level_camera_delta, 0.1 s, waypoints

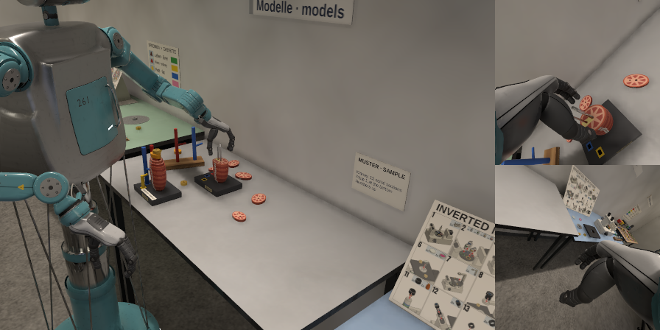R -301 599 777, 1 100 0, 97 -1 -24, 65, tips 15 7 125, 21 87 126, 4 87 125. L -98 592 1463, 1 100 -1, -83 0 -56, 69, tips 15 -5 124, 21 -88 125, 4 -89 126. Base. Camera 750, 0 41 91, 100 0 0

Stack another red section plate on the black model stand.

R500500500500500499499t500501500i500499500m500500500 L500444501500500500501t500500500i500500500m500501500 B500500500
